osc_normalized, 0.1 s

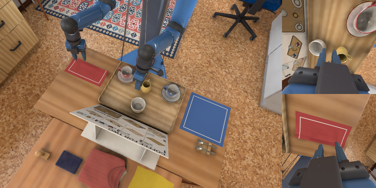R 443 -238 100, 6 0 -100, 42 -91 2, 40. L 474 144 120, 22 0 -97, -97 1 -22, 22. Base. Camera 877 273 926, -41 -11 -91, -40 91 7

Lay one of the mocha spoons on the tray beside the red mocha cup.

[0.017, 0.023, -0.004, 0.017, 0.017, -0.100, 0.15, 0.025, 0.088, -0.004, 0.002, 0.016, 0.006, 0.54, 0.000, 0.000, 0.000]
